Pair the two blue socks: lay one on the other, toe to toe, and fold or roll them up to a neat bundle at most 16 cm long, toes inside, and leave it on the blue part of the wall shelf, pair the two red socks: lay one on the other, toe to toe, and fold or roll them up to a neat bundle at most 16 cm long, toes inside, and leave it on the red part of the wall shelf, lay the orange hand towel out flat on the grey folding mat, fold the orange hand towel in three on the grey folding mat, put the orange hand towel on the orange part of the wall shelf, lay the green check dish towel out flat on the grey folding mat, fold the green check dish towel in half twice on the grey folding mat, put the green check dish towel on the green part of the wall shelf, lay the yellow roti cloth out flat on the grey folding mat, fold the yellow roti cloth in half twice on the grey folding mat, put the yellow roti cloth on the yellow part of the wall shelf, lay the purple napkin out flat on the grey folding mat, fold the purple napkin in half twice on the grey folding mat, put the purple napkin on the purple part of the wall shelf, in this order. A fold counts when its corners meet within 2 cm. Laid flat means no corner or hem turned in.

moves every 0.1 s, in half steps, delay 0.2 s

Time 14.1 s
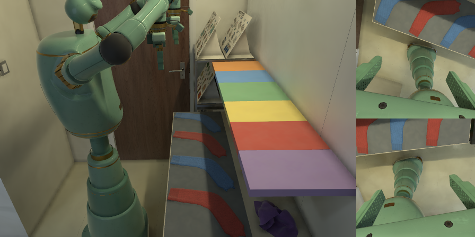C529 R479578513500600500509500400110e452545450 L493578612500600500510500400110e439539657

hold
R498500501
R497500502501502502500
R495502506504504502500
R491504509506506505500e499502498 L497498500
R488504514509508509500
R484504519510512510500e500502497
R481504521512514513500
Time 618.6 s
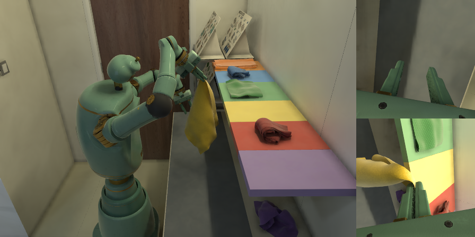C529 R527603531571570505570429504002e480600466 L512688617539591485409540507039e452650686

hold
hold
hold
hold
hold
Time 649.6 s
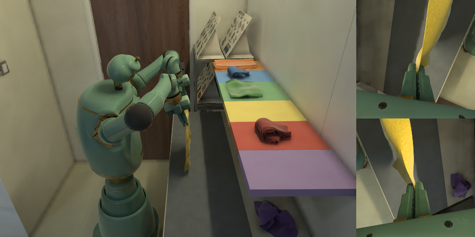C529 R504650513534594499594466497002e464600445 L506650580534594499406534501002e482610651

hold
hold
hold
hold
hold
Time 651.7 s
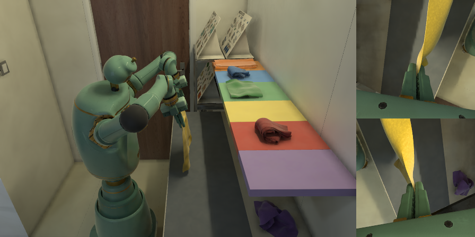C529 R494650507534594499594466498002e455600438 L496650573534594499406534501002e472610644

B465476501
B470478500
B477483500
B486490501
hold
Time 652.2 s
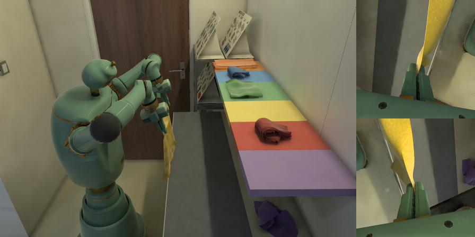C529 R477650495535594500594465498002e437600426 L479649562534594500406534501002e454610633

hold
hold
hold
hold
hold
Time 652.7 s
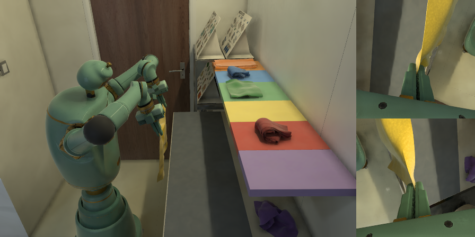C529 R476650494534594500594466498002e436600425 L477650561534594499406534501002e453610632

hold
hold
hold
hold
hold
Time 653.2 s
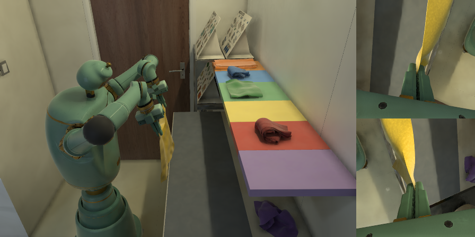C529 R476650494534594500594466498002e436600425 L477650561534594499406534501002e453610632

hold
hold
hold
hold
R500522500 L497522500
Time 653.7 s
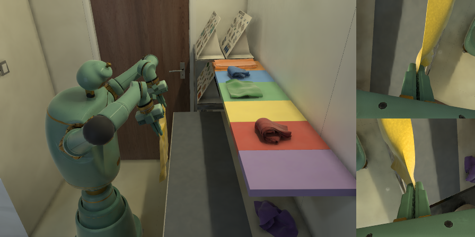C529 R476650494534594500594466498002e436600425 L477650561534594499406534501002e453610632

R499546498 L497546500
R497556500 L500556500
R497554502 L500554500
R498552501 L500554503500502500500
R497548500 L498550504
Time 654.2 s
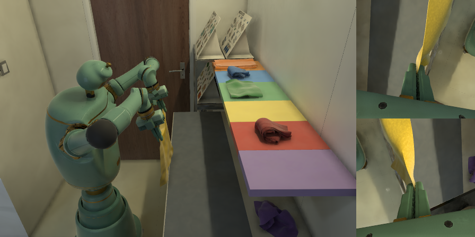C529 R475662494534594500594466498002e440605425 L477661561534594500406534500002e456617633

R497528500499500498500 L498530501
R497508500
hold
hold
hold
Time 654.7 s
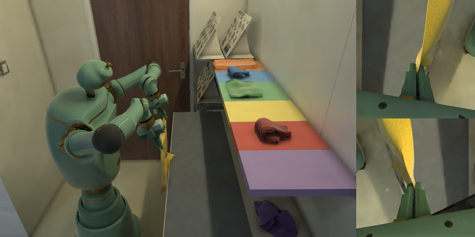C529 R475668494535594499594465498002e442608425 L477668561534594499406534501002e457621633

hold
R500498500
hold
hold
R499500498
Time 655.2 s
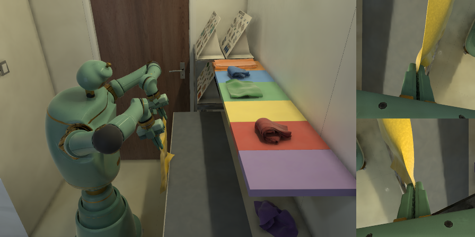C529 R475668494535594499594465498002e442608425 L477668561534594499406534501002e457621633

hold
hold
hold
B501500500
B504500500
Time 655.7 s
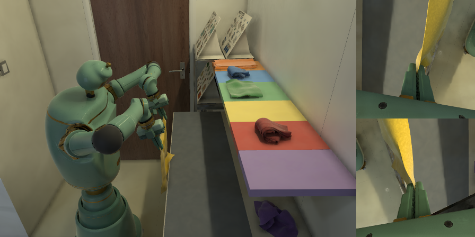C529 R475668494535594499594465498002e442608424 L477668561534594499406534501002e457621633

B509500499
R503500500 B514500499
B518500499
B520500499
B522500499
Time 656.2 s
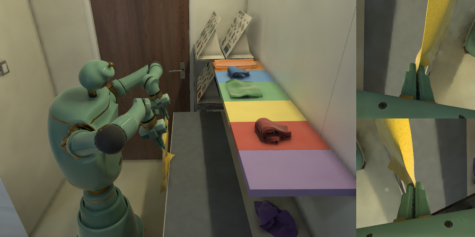C529 R481668494535594499594465498002e448608424 L483668561534594499406534502002e463621633

B524500499
B524500498
B524500498
B522501499
B519501499
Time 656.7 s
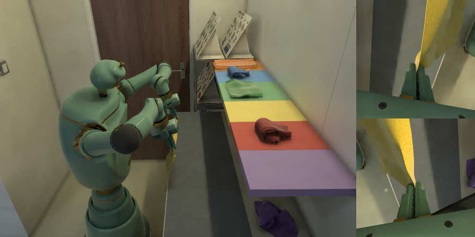C529 R494668493535594499594465497002e460608424 L496668560534594499406534502002e477621632

B516500499
B512500500
B507500500
hold
L496498501
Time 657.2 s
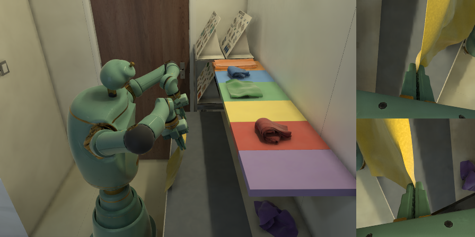C529 R502669493535594499594465497002e467608423 L504668560533594499406533502002e485621632

hold
hold
hold
hold
hold
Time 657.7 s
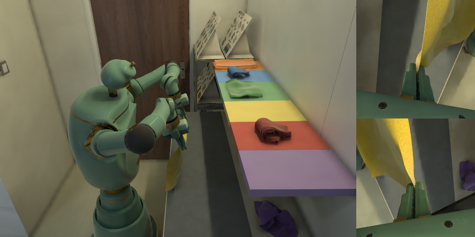C529 R502668493535594499594465497002e468608423 L504668560534594499406534502002e485621632

hold
hold
hold
B493500500
B479500500
B465499500
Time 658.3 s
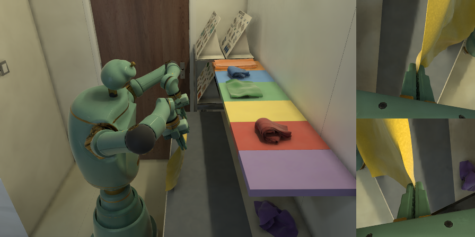C529 R500669493534594499594466497002e466608424 L503669560533594499406533502002e483621632

B454499501
B448499501
B446499501
B450500501
B458500500
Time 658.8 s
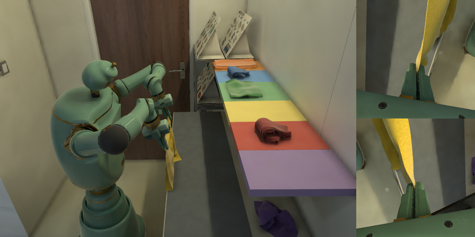C529 R472668493535594499594465497002e441608424 L474668560534594499406534502002e458621633

B470499500
B485499500
hold
hold
hold
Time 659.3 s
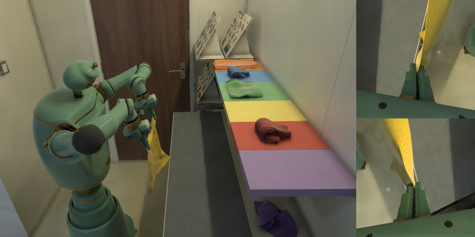C529 R462668493535594499594465497002e428608424 L464668560534594499406534502002e445621633

hold
hold
hold
hold
hold
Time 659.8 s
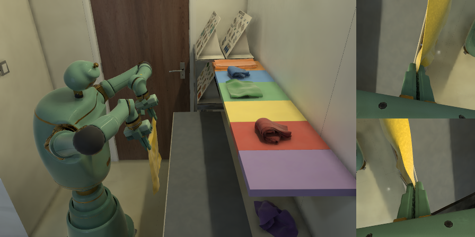C529 R462668493535594499594465497002e428608424 L464668560534594499406534502002e445621633

hold
hold
hold
hold
hold
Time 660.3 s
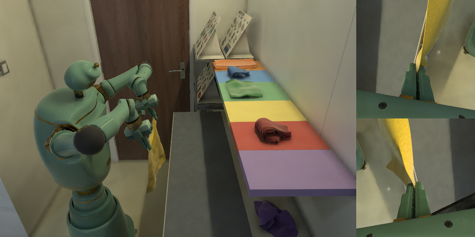C529 R462668493535594499594465497002e428608424 L464668560534594499406534502002e445621633

hold
hold
hold
hold
hold
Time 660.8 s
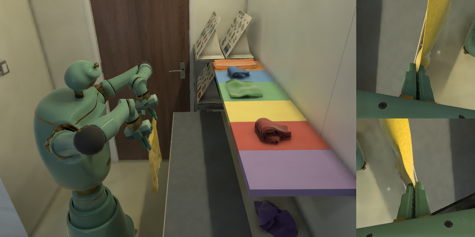C529 R462668493535594499594465497002e428608424 L464668560534594499406534502002e445621633

hold
hold
hold
hold
hold
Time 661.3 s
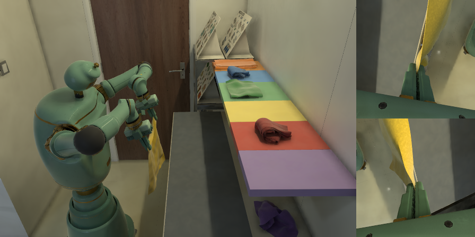C529 R462668493535594499594465497002e428608424 L464668560534594499406534502002e445621633

hold
hold
hold
hold
hold
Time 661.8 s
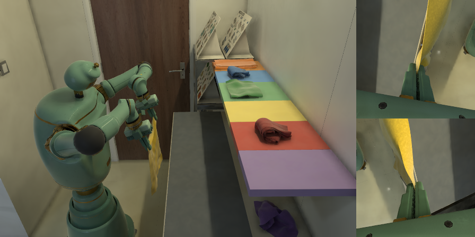C529 R462668493535594499594465497002e428608424 L464668560534594499406534502002e445621633

hold
hold
hold
hold
hold
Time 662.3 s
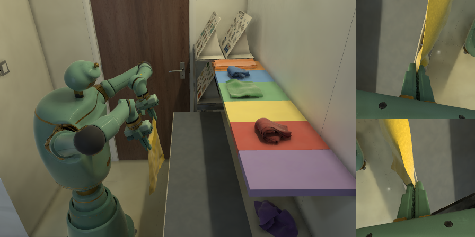C529 R462668493535594499594465497002e428608424 L464668560534594499406534502002e445621633

hold
hold
hold
hold
hold
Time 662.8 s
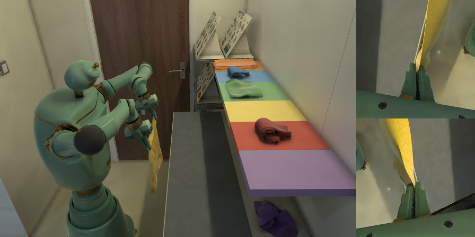C529 R462668493535594499594465497002e428608424 L464668560534594499406534502002e445621633

hold
hold
hold
hold
hold
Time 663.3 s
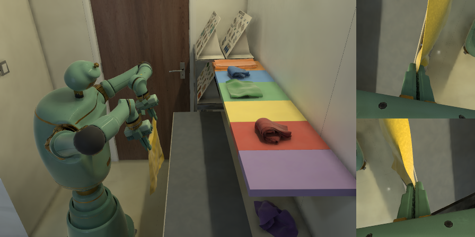C529 R462668493535594499594465497002e428608424 L464668560534594499406534502002e445621633

hold
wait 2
B501500500
B505500500
B509500500
B512500500
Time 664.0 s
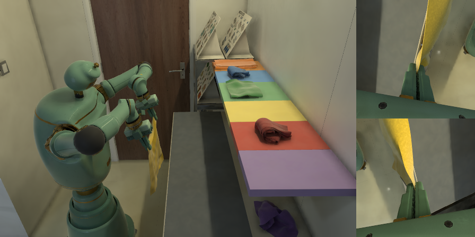C529 R463668493535594499594465497002e429608424 L465668560534594499406534502002e446621633

B515500500
B518500500
B520500500
B523500500
B524500500
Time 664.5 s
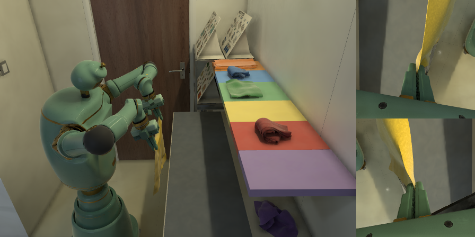C529 R473668493535594499594465497002e438608424 L475668560534594499406534502002e455621632

B525500500
B526500500
B526500500
B526500500
B524501500
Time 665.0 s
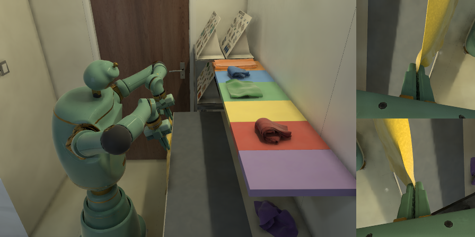C529 R486668493535594499594465497002e452608423 L488668560534594499406534502002e469621632

B523501500
B521500500
B518500500
B516500500
B513500500
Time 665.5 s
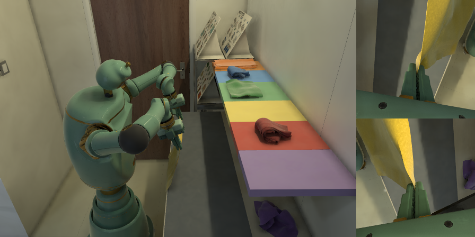C529 R498668493535594499594465497002e464608423 L500668560533594499406533502002e481621632

B510500500
B506500500
hold
hold
hold
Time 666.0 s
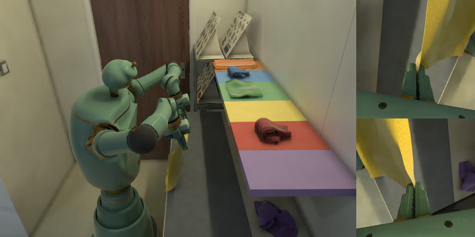C529 R503669493535594499594465497002e469608423 L505668560533594499406533502002e485621632

hold
hold
hold
hold
hold
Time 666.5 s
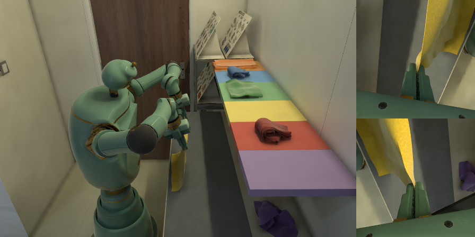C529 R503668493535594499594465497002e469608423 L505668560534594499406534502002e485621632

hold
hold
hold
hold
hold
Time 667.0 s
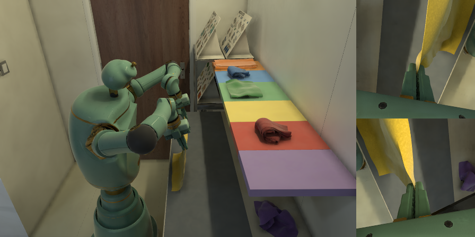C529 R503668493535594499594465497002e469608423 L505668560534594499406534502002e485621632

hold
R509508499 L512510499
R520518498 L522520499
R529524499 L527524500
R530526501 L526526499
R528528502 L526528499
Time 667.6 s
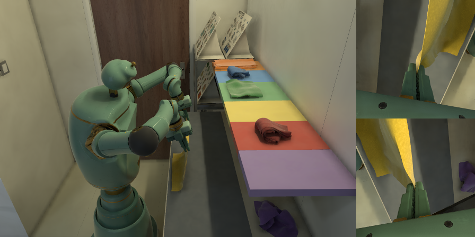C529 R508673492534594499594466498002e471611424 L510673559533594499406533502002e487625632

R527530500 L526530499
R530532501 L529530499
R533532501500498500500 L532532499499498498500
R532534499501500502500 L533534501500498500500
R530538498501500502500 L531536502
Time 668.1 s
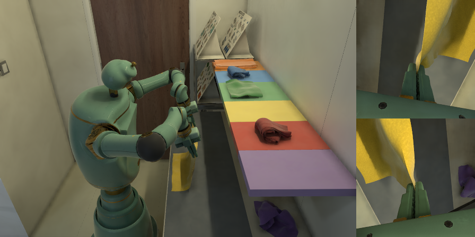C529 R516682493534594499594466498002e476618425 L518682559533594499406533501002e489633631

R530538498500500503500 L530538503500500503500
R530536501501500504500 L528538502498500504500
R533538501501500504500 L530538501499500506500
R534540500501500504500 L532538499501500504500
R536538499501500504500 L533540498501500504500
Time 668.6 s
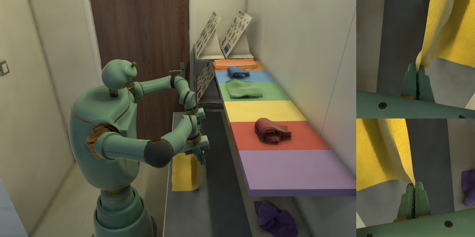C529 R525692492530595499595470498002e481626428 L526692560530596499404530501002e491642630

R536536499501500504500 L533540498501500504500
R535538497499500506500 L530540498499500506500
R532538497500500507500 L529538496499500506500
R529538499501500509500 L532538499499500508500
R529540499500500510500 L532540499500500510500
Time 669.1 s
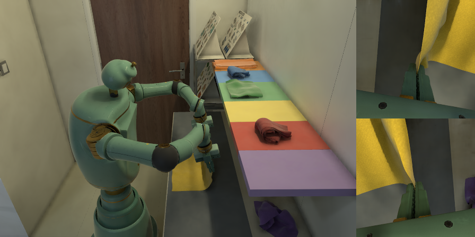C529 R535703492524597499597476498002e485634432 L535703559524597500403524501002e492650625

R530540501500500510500 L532538499500500510500
R530536501500500510500 L532532499500500510500
R530532501501500509500 L530532501500500510500
R529530499501500509500 L530532501500500510500
R527528500501500512500 L529530499501500512500
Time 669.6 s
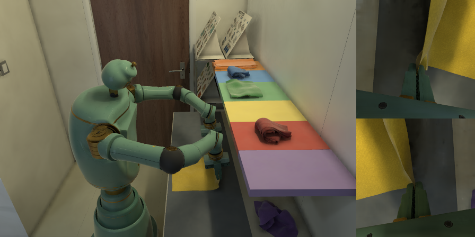C529 R544715492513599499599487498002e490642439 L545715559512599500401512501002e494656618

R529526499499500513500 L529526499501500512500
R532522499499500513500 L529524499501500512500
R531520502501500512500 L529522499499500513500
R528520502500500510500 L529518499500500510500
R523520501499500508500 L523514498500500507500
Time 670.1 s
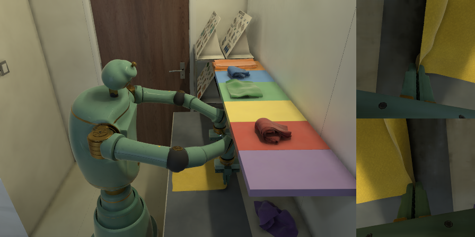C529 R552721492501600500600499498002e494649451 L553722559500600500400500501002e497660605

R513512501499500506500 L513506498501500504500
hold
L500498500
hold
L498500501
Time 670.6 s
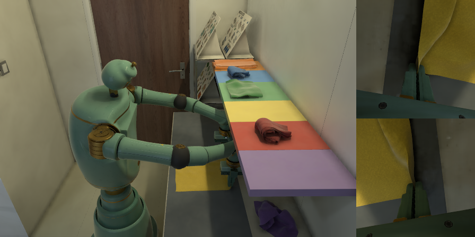C529 R555724492496600499600504498002e496652458 L556724559496600500400496501002e498661598

hold
hold
hold
R502500499500500500515 L503500500500500500514
R506500498500500500514 L507500500
R507500500 L509500499
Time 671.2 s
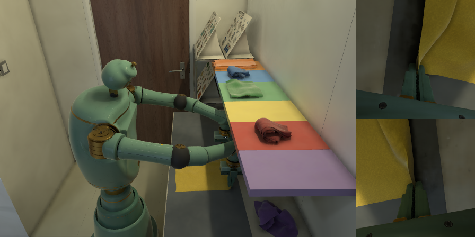C529 R556724492497600499600503498002e496653459 L557724559496600500400496501013e498661598

R507498500500500500507 L508498497500500500508
R507498500 L508498497
R507500500500500500507 L508498501500500500507
R507500500 L508498501
R504498499500500497507 L507496500499500498507
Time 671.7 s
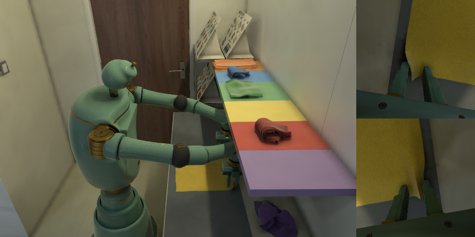C529 R558724492496600500600504498031e496654462 L559724559496600500400496501031e498660593

R506496501 L506496498500500497500
R507496500500500497507 L504498499500500497507
R507498500 L506500501
R506496501499500498500 L506496501
R503486500499500496500 L502486499500500497500
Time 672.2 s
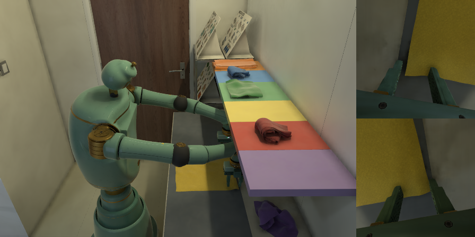C529 R560724492498600500600502498045e496654464 L561724559497600500400497501045e498660591

R497474500 L497476500501500494500
R494470499499500496500 L496470501501500494500
R493470500499500496500 L497470502499500496500
R494470499499500496500e498472477 L498472501499500496500
R494472499500500497500 L497476502499500496500
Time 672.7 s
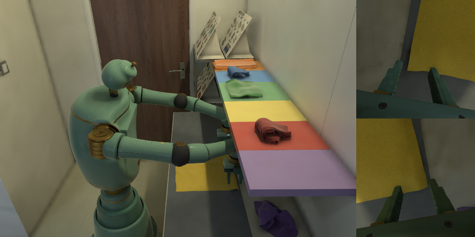C529 R560718492502600499600498498045e496650459 L561718559501600500400501501045e498658596

R496482501500500497500 L496486501
hold
hold
hold
hold
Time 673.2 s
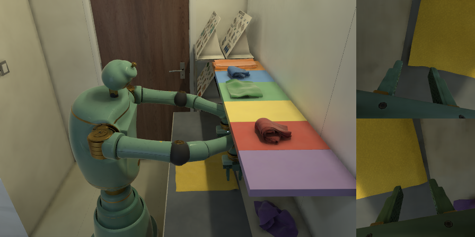C529 R559714492504600499600496498045e496646456 L561715559503600500400503501045e499657599

hold
R500498503
hold
hold
hold
R504508499500500503500 L503508498500500503500
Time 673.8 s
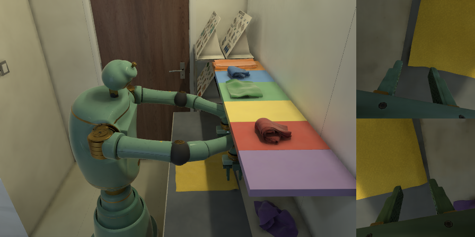C529 R559714492504600499600496498045e496646456 L561715559503600500400503501045e499657599

R512518499501500504500 L506518498501500504500
R512522499501500504500 L506522498501500504500
R506522498501500504495 L505520497501500504495
R503522500501500504500 L503520498501500504500
R502524499500500503500 L500520500500500503500
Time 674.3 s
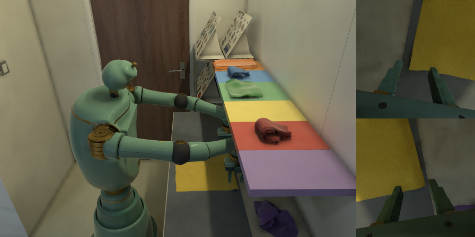C529 R561719492500600500600500498040e497651463 L562720558499600500400499501039e499658592

R500524500498500501500 L500522500
R498522501 L499522498
R499512498 L499514498
hold
hold
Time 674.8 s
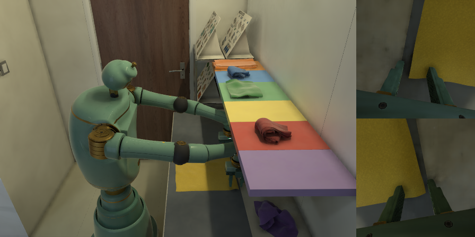C529 R562725492498600499600502498040e497655467 L563725558497600500400497501040e498661588

hold
hold
hold
L500496500
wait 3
R498500501 L500500500
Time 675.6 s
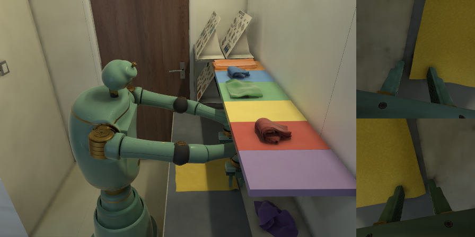C529 R562725492498600499600502498040e497655467 L563725558498600500400498501040e498660587

R498504501 L500504500
R498506501 L497506500
R500506500 L497506500
R500506500 L498506501
R498504501 L498506501
R497506500 L500508500
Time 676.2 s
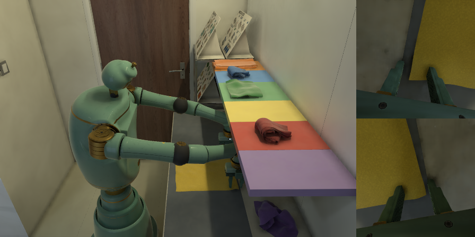C529 R562726492498600499600502498040e496656468 L563726558498600500400498501040e498661587

hold
R498508501500500500495 L498506501500500500494
R496508501 L496506501
R493506500500500500494 L494506502500500500495
R493506500 L493508500
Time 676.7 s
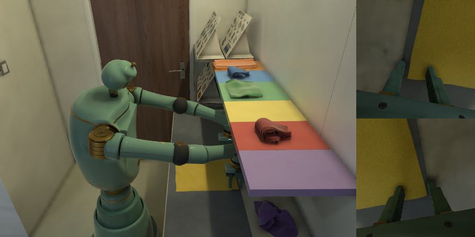C529 R561726492498600499600502498039e496656467 L562726558498600500400498501033e498661587

R494506499 L494508502500500500494
R494506499500500500494 L494506502
R493506500 L493508500500500500494
R493506500500500500494 L493508500
R492506499 L491506501500500500494
